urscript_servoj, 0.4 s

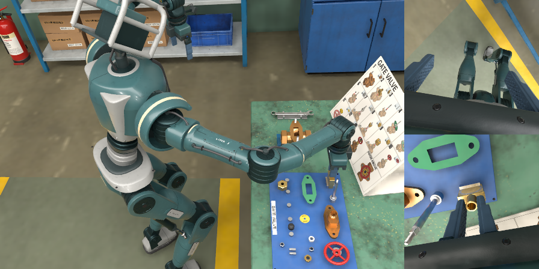R joints 84 66 -93 70 -89 82 -140, 491 -504 72, 0 0 -100, 59 81 0, 18. L joints 110 48 -78 126 -63 103 -98, 314 161 287, 0 0 -100, 0 -100 0, 110. Torso joints 372. Base. Camera -250 -1054 1196, 31 62 -72, 84 -53 -9
servoj([1.4694, 1.1505, -1.6190, 1.2164, -1.5585, 1.4242, -2.4443]) # right
rq_move(214) # right
servoj([1.9214, 0.8372, -1.3680, 2.1968, -1.0999, 1.7945, -1.7024]) # left
rq_move(0) # left
set_torso([0.372])
set_base([0.000, 0.000, 0.0000])

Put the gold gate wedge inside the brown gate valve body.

servoj([1.4826, 1.1527, -1.6138, 1.2187, -1.5596, 1.4410, -2.4441]) # right
rq_move(255) # right
servoj([1.9215, 0.8393, -1.3674, 2.1985, -1.0994, 1.7943, -1.7025]) # left
set_base([0.000, 0.000, -0.0002])
